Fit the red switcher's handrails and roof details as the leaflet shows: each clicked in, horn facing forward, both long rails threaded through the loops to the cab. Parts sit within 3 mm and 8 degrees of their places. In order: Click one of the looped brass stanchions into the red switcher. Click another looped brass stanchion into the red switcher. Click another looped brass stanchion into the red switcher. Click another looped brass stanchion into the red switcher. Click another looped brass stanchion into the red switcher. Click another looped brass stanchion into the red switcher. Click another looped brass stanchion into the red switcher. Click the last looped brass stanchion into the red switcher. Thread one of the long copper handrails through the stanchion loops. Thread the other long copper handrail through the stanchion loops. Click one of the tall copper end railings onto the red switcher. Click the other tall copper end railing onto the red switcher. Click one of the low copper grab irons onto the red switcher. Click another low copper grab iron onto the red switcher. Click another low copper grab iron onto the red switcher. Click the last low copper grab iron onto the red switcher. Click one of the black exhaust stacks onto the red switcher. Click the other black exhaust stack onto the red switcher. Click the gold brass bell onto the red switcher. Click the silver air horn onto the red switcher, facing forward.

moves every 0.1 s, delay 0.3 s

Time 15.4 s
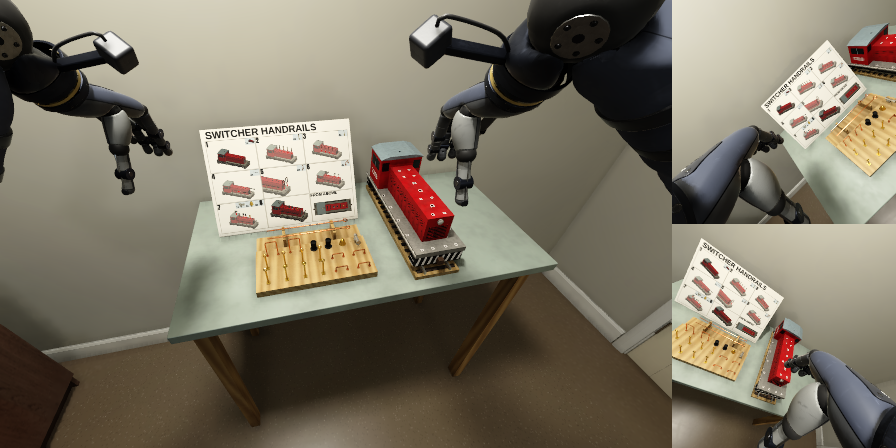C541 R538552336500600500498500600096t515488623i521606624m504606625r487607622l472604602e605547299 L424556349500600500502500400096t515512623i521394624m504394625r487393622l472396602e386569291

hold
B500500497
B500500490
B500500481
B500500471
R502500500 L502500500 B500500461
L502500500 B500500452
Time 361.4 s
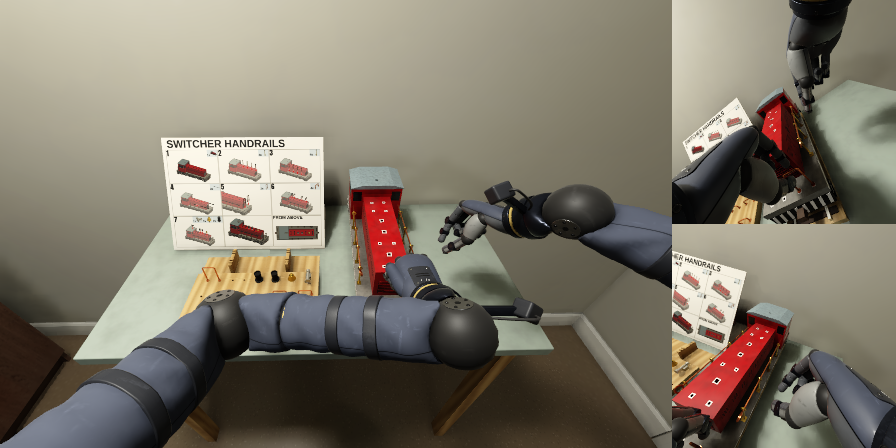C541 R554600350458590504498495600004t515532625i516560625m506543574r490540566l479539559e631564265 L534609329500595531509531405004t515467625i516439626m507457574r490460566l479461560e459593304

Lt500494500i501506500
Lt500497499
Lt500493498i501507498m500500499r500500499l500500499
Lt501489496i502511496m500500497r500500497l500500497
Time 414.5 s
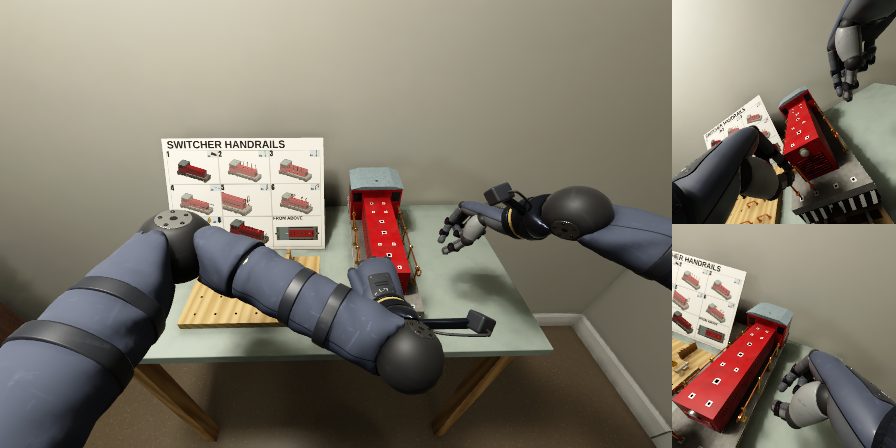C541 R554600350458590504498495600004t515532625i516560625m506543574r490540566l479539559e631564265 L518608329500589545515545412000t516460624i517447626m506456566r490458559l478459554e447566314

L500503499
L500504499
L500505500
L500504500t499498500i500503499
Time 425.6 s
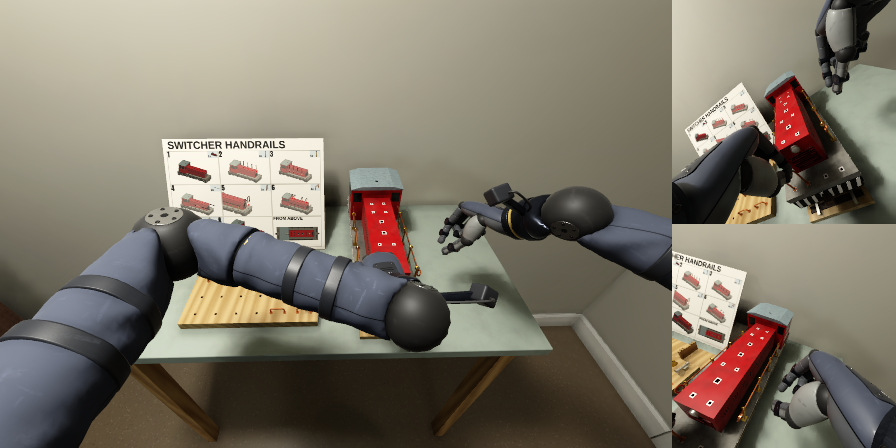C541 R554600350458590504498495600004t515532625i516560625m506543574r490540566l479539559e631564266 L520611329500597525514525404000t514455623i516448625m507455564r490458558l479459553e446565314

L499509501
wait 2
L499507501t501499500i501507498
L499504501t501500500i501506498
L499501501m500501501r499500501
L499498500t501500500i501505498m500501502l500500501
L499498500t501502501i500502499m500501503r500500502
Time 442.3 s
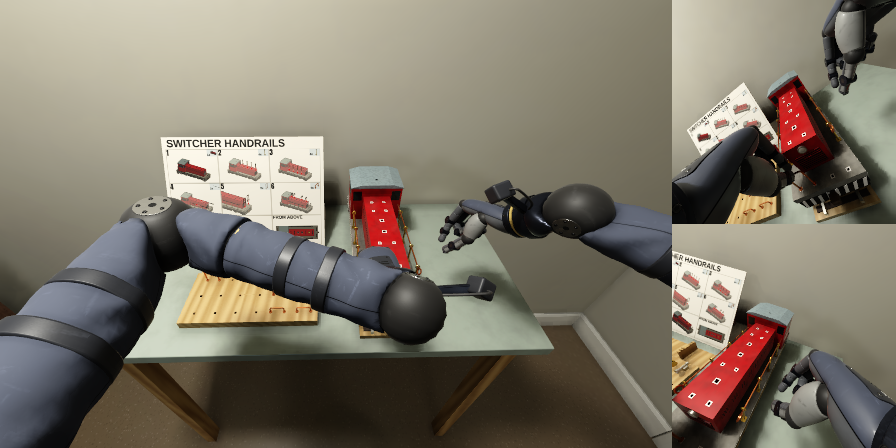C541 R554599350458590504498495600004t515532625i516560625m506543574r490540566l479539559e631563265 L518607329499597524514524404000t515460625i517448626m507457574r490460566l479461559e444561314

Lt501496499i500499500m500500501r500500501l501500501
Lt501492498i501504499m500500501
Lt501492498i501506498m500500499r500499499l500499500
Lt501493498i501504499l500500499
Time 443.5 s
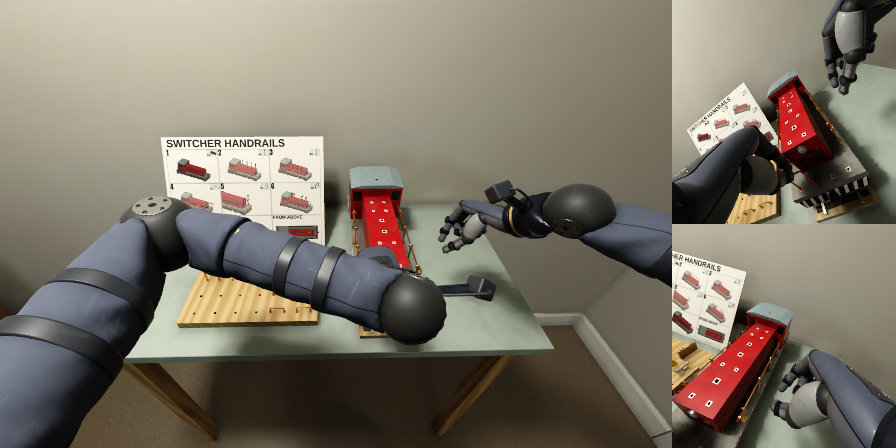C541 R554599350458590504498495600004t515532625i516560625m506543574r490540566l479539559e631563265 L518607329499597524514524404000t515458625i517448626m507457568r490459561l479460555e444561314

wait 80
L500502499
L500504499
L500504500
hold
L500502500t501492498i501507497r500499499
L500503500m500499499
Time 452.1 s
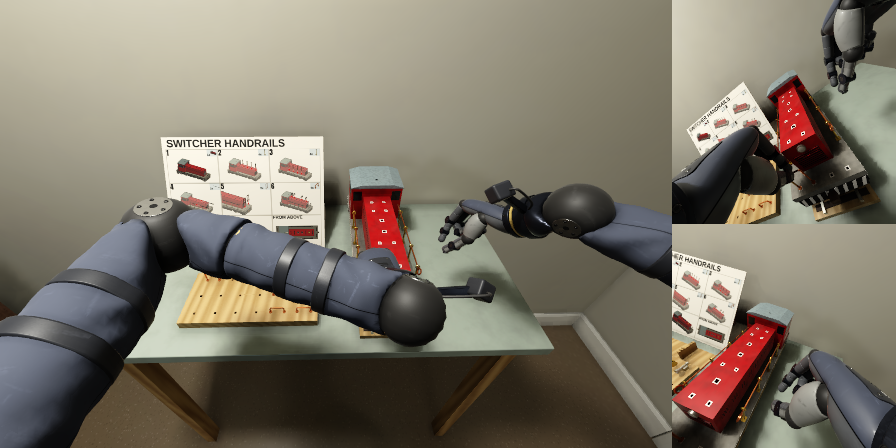C541 R554599350458590504498495600004t515532625i516560625m506543574r490540566l479539559e631563265 L518608329499597524514524404000t515457625i517449625m507457568r490459561l479459555e444561314

L500504500r500499498l500500499
L500504500t501493498m500500499
L500505501i501508498m500500499
hold
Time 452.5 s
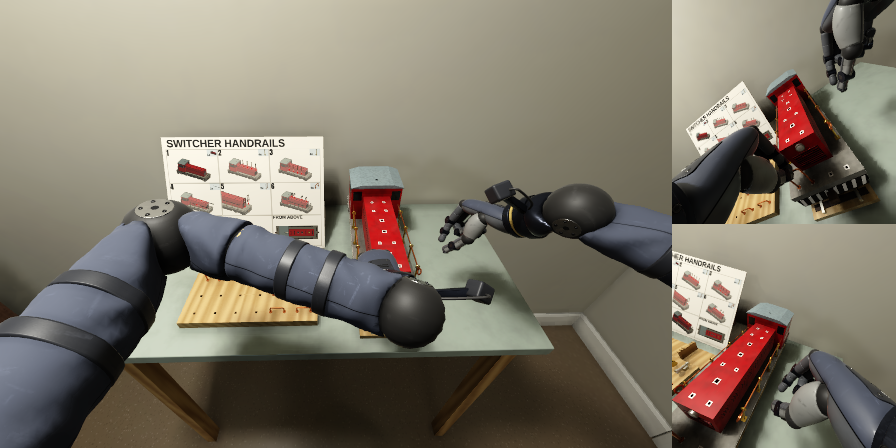C541 R554599350458590504498495600004t515532625i516560625m506543574r490540566l479539559e631563266 L518609329499597524514524404000t515456625i517449625m507456568r490458560l479459554e444562314

L499505501
hold
hold
hold
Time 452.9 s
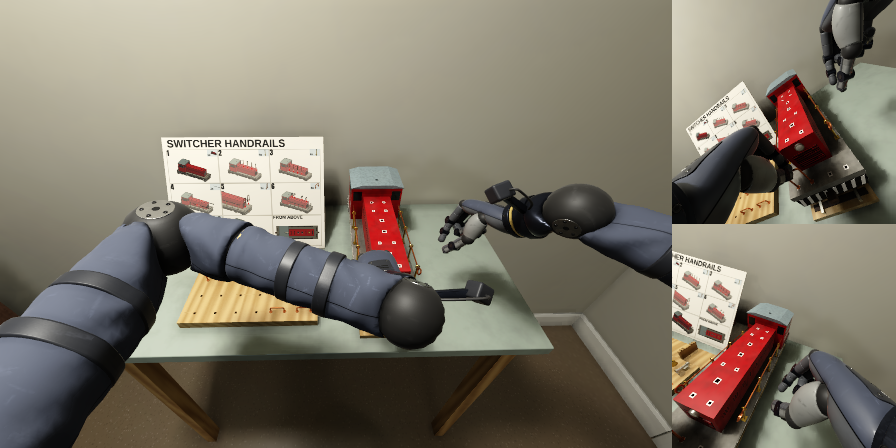C541 R554599350458590504498495600004t515532625i516560625m506543574r490540566l479539559e631563266 L518609329500597525514525404000t514456625i517449626m507456567r490458559l479459554e444562315

hold
L500504501e500498500
L500502500
L499500500
L499498500
L499496501t501497499i500503499m500500502r500501501l500500501
L499495500t501505500i499496500m500501505r500500502l501502503
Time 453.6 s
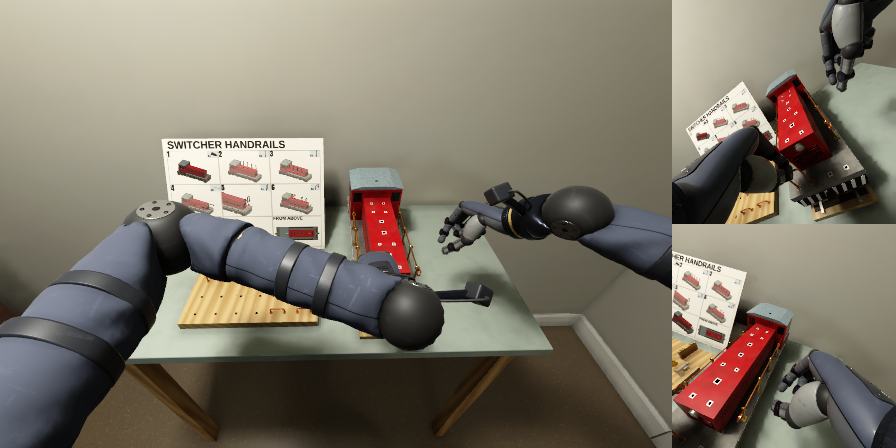C541 R554600350458591504498495600004t515532625i516560625m506543574r490540566l479539559e631563265 L518610329499597524514524404000t514456625i517449625m507456567r490458559l479459554e444562314

L499494499t501510500i498490501m500500506r500503504l501502504e499492501
L499494498i499491500m500500506r500503504e499489501
L499496499r500501503l500500502e501492500
Lr500500502
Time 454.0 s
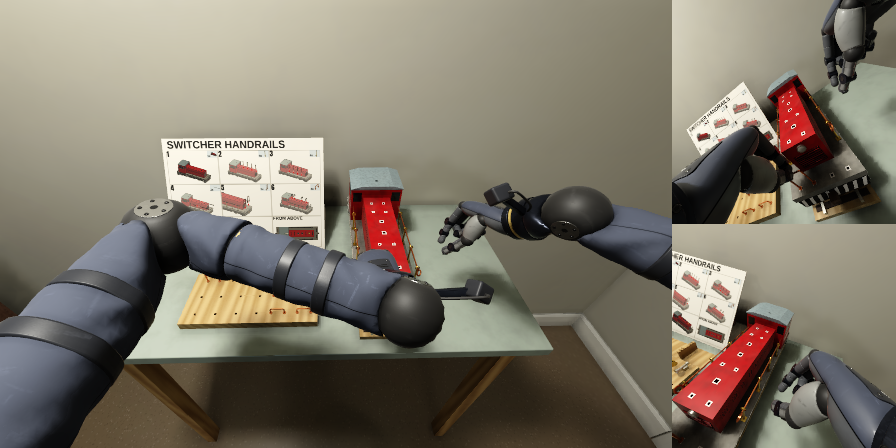C541 R554600350458590504498495600004t515532625i516560625m506543574r490540566l479539559e631564265 L518608329499597524514524404000t514459625i517448625m507457570r490459561l479461556e444560314

Lr500499501l500500501
Lr500499501l500500501
Lr500499501
hold
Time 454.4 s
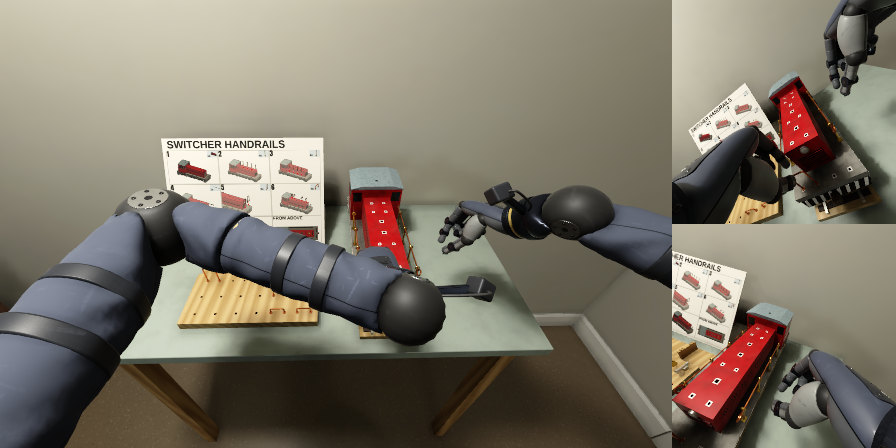C541 R554600350458590504498495600004t515532625i516560625m506543574r490540566l479539559e631563265 L518607328499597524514524404003t515466625i516440625m507456575r490461565l479461559e444558314

hold
L494498499t500502500i500498500e495490501
L488495498e490482500
L482493498e483484500
L478492499
L474495502501500500500
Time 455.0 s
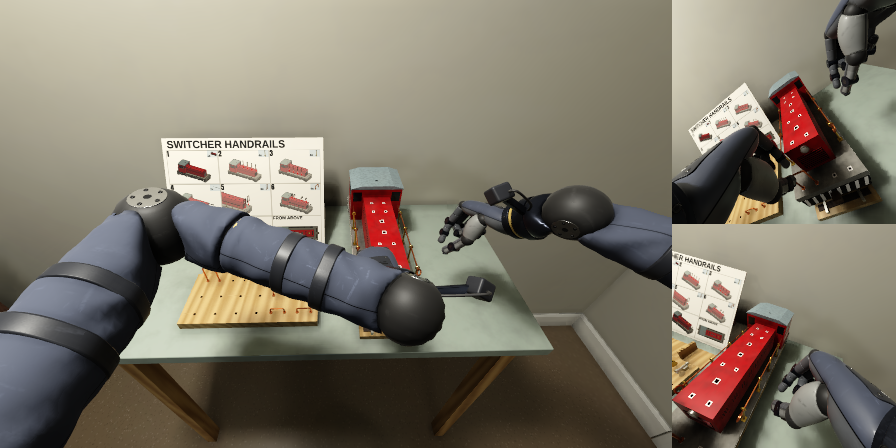C541 R554600350458590504498495600004t515532625i516560625m506543574r490540566l479539559e630564265 L516606328499597524514524404005t515467625i516439625m507456575r490460566l479461559e442554314

L471499505502500500500
L468500508503500500500
L466501509504500500500e465495493
L464502509504500500500e462494491
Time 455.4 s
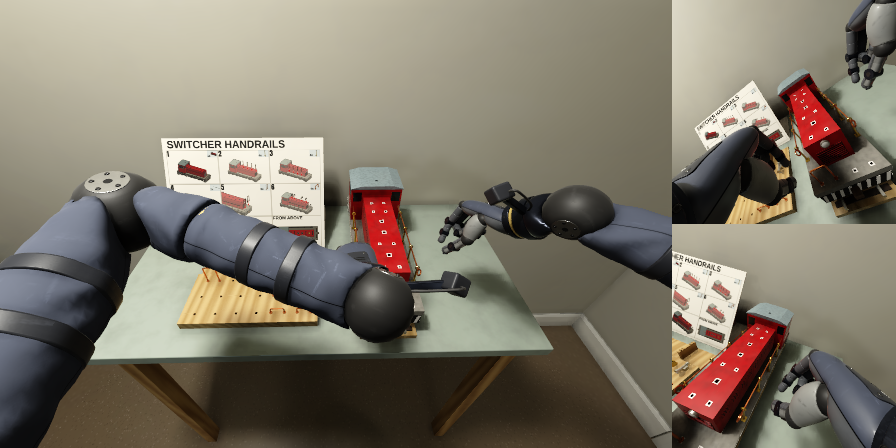C541 R554600350458590504498495600004t515532625i516560625m506543574r490540566l479539559e631563265 L506604329500597525514525404006t515468625i516438625m507456575r490460566l479461559e431552314

Re500501500 L462502510504500500500e461496488
L460504511503500500500e459499484
L459507513502500501500e458501481
Re500498500 L459507514502500500500
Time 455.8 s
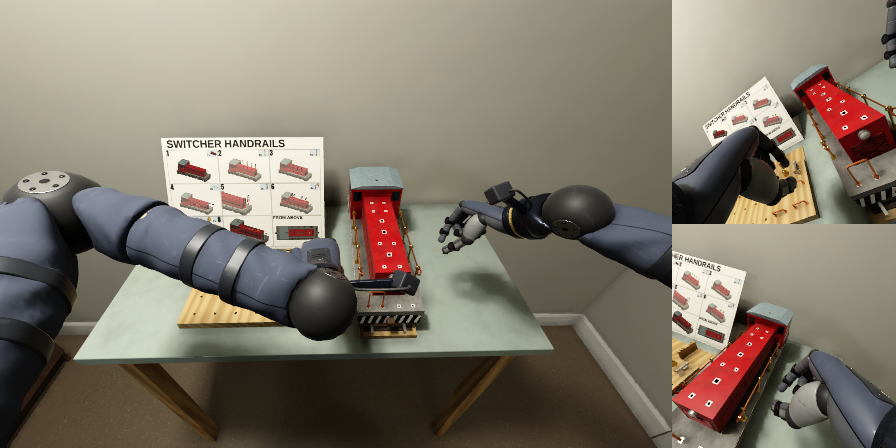C541 R554600350458590504498495600004t515532625i516560625m506543574r490540566l479539559e631564265 L491605333500595531514530406006t515468625i516438625m507456575r490460566l479461559e415551310

L458509513502500500500e458509475
L457509513502500500500
L457511513502500500500
L458509514502499500500
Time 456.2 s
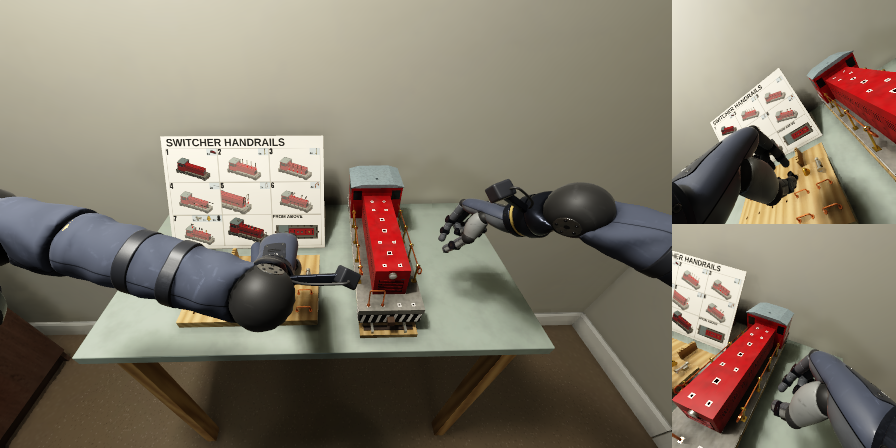C541 R554600350458590504498495600004t515532625i516560625m506543574r490540566l479539559e631564265 L471608339499594534513534407006t515468625i516438625m507456575r490460566l479461559e396552300

L459508514502499500500
L461508513502500500500e473500469
L462509512502500500500
L464508512502500500500
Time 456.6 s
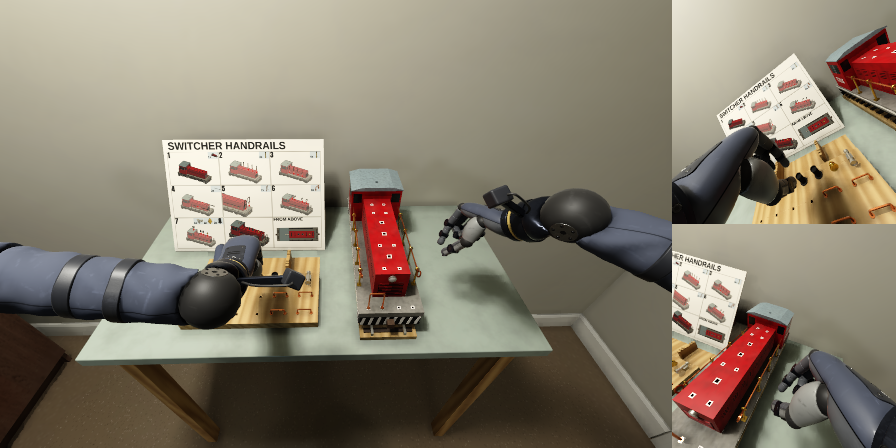C541 R554601350458591504498495600004t515532625i516560625m506543574r490540566l479539559e631564265 L455612345499593537514536408006t515468625i516438625m507456575r490460566l479461559e380555287

L466508511502500500500
L470510510
L474512509501500500500
L478513507
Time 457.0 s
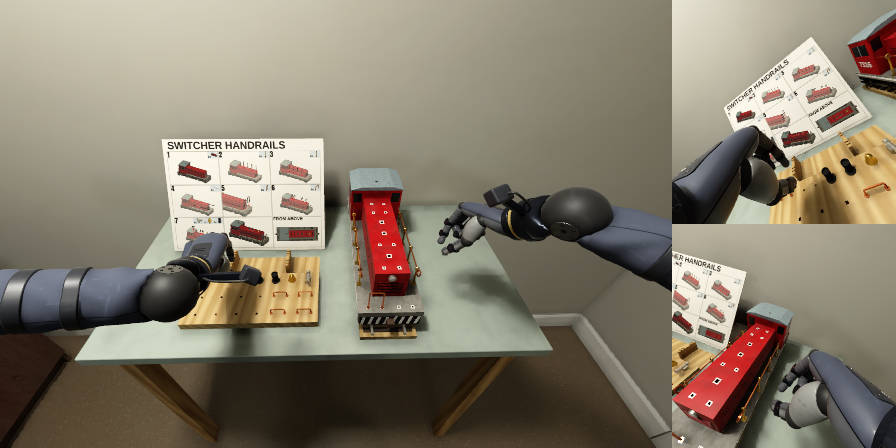C541 R554601350458590504498495600004t515532625i516560625m506543574r490540566l479539559e631564265 L437616351499592539514539409006t515468625i516438625m507456575r490460566l479461559e372556275

L481513506
L485511505
L489509504e499500498
L494505502
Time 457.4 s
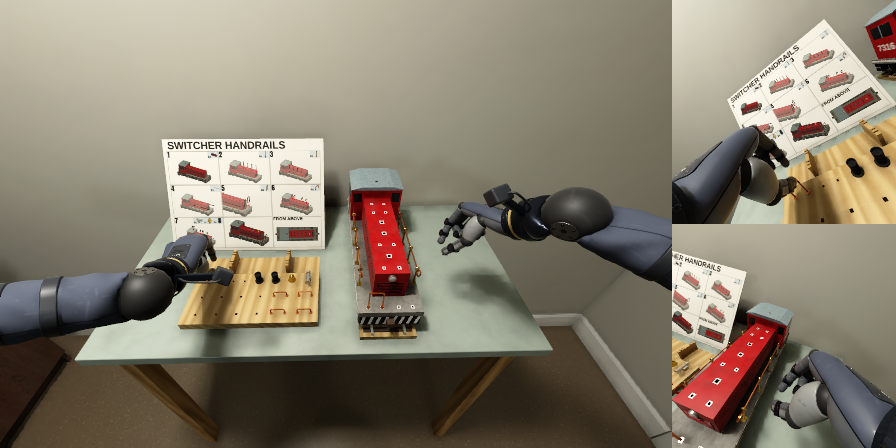C541 R554601350458590504498495600004t515532625i516560625m506543574r490540566l479539559e631564265 L428621354499592540514540409006t515468625i516438625m507456575r490460566l479461559e368558269

L498501501
hold
hold
hold
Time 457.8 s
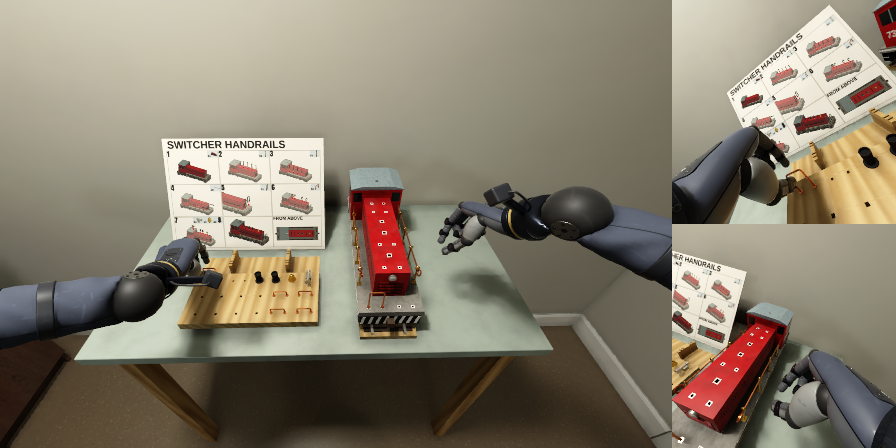C541 R554600350458590504498495600004t515532625i516560625m506543574r490540566l479539559e631564265 L424623355499592540514540409006t515468625i516438625m507456575r490460566l479461559e368558268

L500503501t500499500i500501500
L500505502t500498500
L500506503t500493498i500504499m500500498r500500499
L500506503t500498500i499500500m500500499r500500501
Li500501500
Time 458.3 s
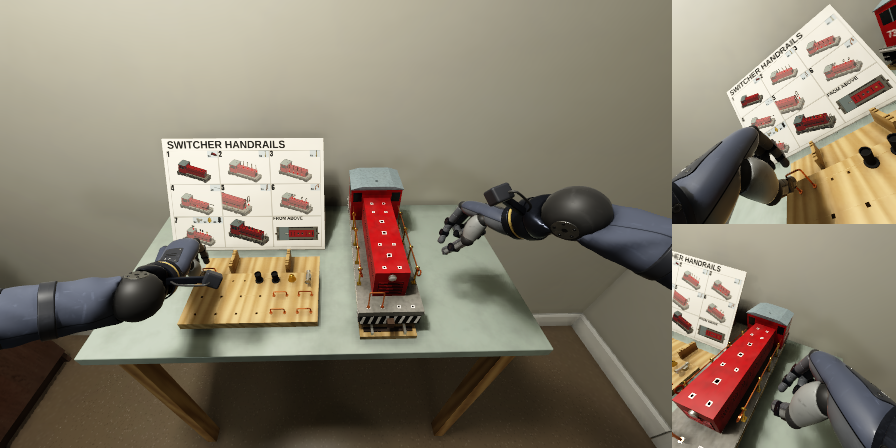C541 R554600350458591504498495600004t515532625i516560625m506543574r490540566l479539559e631564265 L424624356499592540514540409005t515468625i516439625m507456575r490460566l479461559e368558269

L500501501
Lt500501500
Lt500494499i500504500
Lt500494500
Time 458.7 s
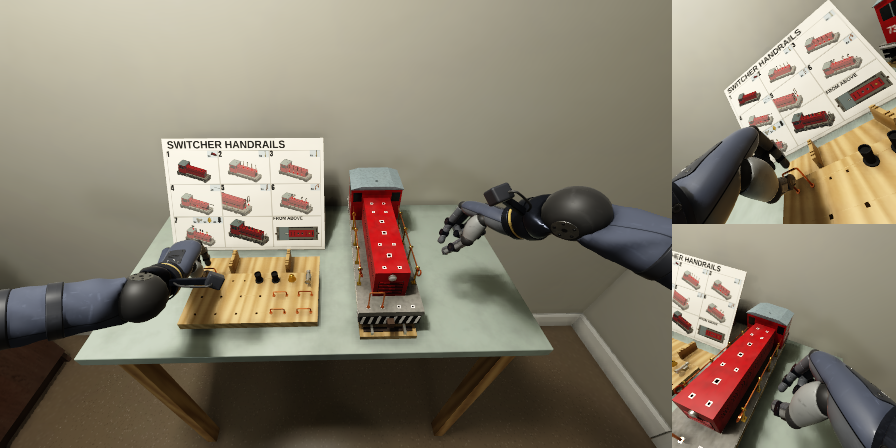C541 R554600350458591504498495600004t515532625i516560625m506543574r490540566l479539559e631564265 L424626357499592540514540409002t515466625i516441625m507456574r490460566l479461559e369559270

Lt500495500i500504500
Lt500496500i500505500
Lt500496500i500504500
Lt501495498i501504498r500500499
Lt501494497i501505497m500500497r500500497l500499498
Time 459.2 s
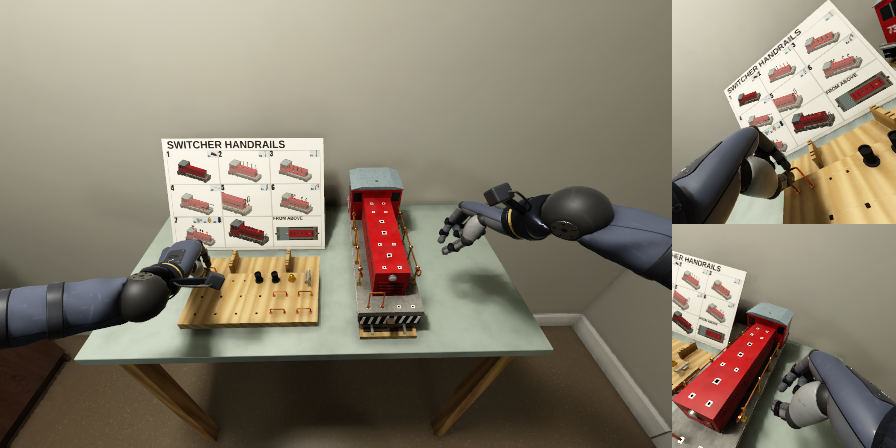C541 R554600350458591504498495600004t515532625i516560625m506543574r490540566l479539559e631564265 L424626357499592540514540409000t515460625i516444626m507456574r490460566l479461559e369559270

L500500500t501492497i501507497l501500497
Li501507498m500500497r500500497l501500497
Lm500500497r500500497l500500498
Lm500500497l500499498
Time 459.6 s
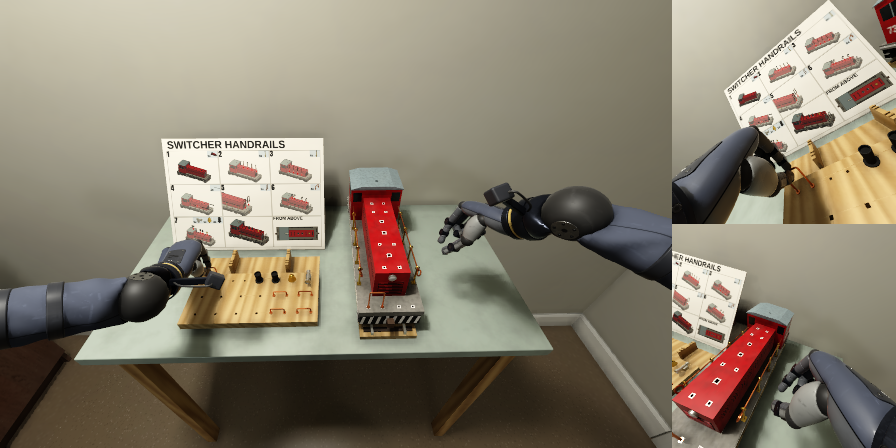C541 R554600350458591504498495600004t515532625i516560625m506543574r490540566l479539559e631564265 L424626357499592540514540409000t515459624i516445625m507456572r490460565l479461558e369559270

Lm500500497r499499497
hold
L500499500
L500497500
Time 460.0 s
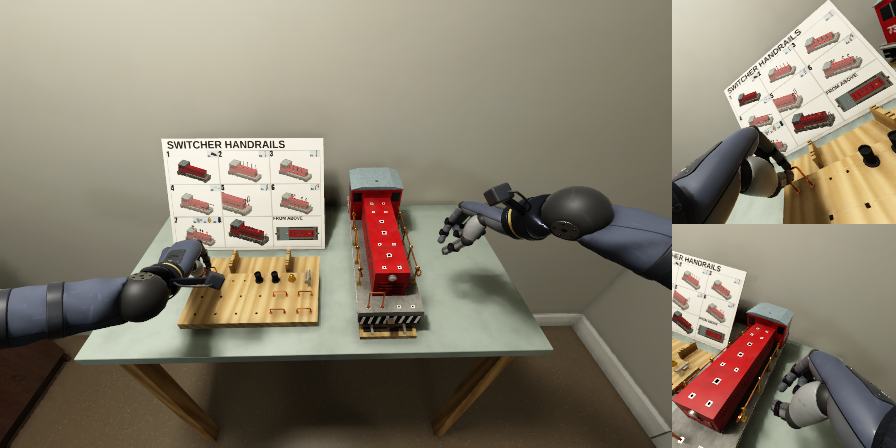C541 R554600350458591504498495600004t515532625i516560625m506543574r490540566l479539559e631564265 L424626357499592540514540409000t515459624i516445626m507456568r490460561l479460555e369559270

L500495500
L500494500t501493498m500500499r500499499l500499499
L500493500
L501492500
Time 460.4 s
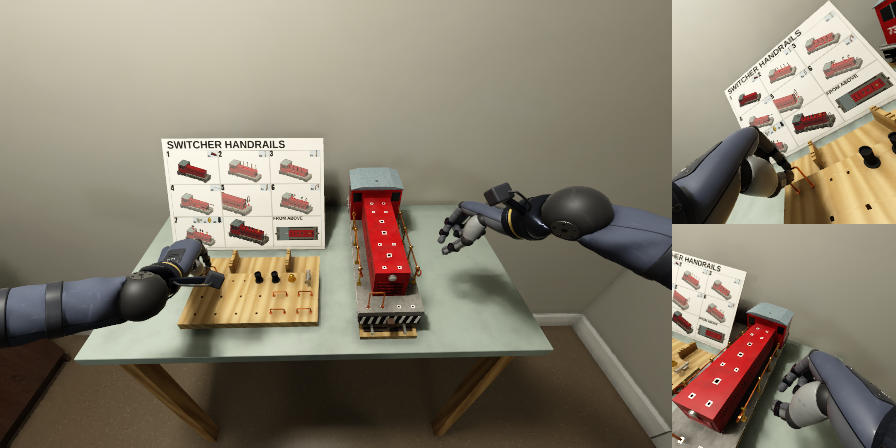C541 R554600350458591504498495600004t515532625i516560625m506543574r490540566l479539559e631564265 L424625357499592540514540409000t515459624i516445626m507456567r490459560l479460554e369558270

L501491500
L500491500
L502491499
L506491497
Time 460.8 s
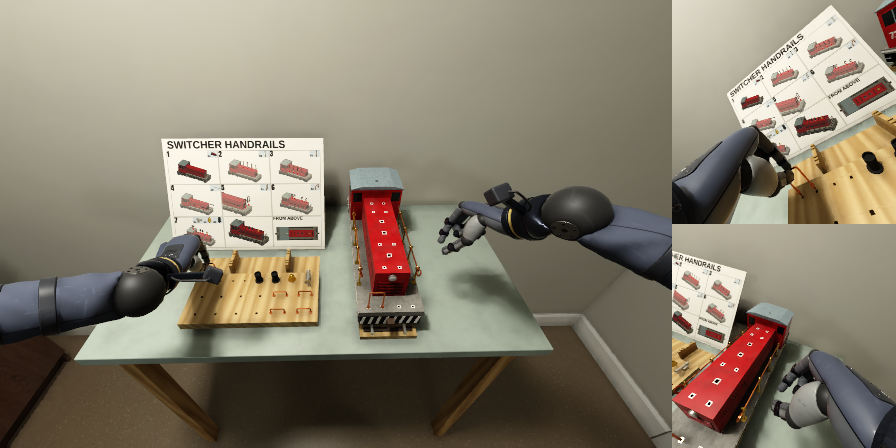C541 R554600350458591504498495600004t515532625i516560625m506543574r490540566l479539559e631564265 L424622357499592540514540409000t515459624i516445626m507456566r490458559l478459553e368557269

L509489495
Re500501500 L512487495e502493505
L516486494
L520487492
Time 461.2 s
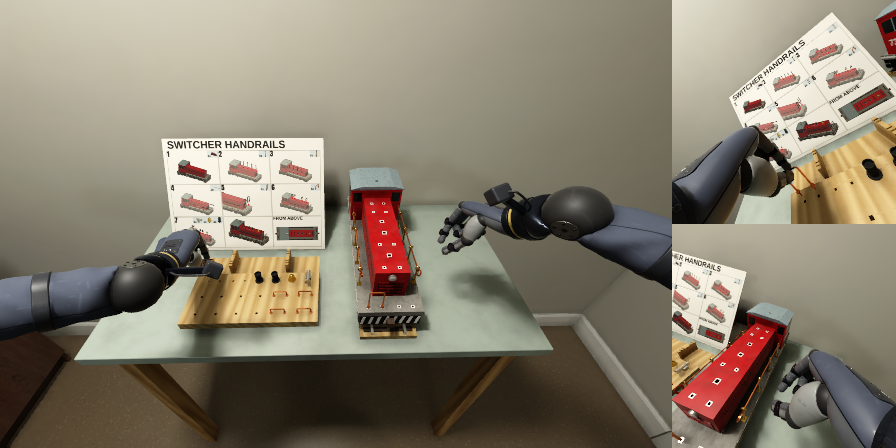C541 R554600350458591504498495600004t515532625i516560625m506543574r490540566l479539559e631564265 L426617356499592540514540409000t515459624i516445626m507456566r490458559l478459553e368556269

L523489490
L526493489
L530495488e513497521
L533496487500501500500e516497524
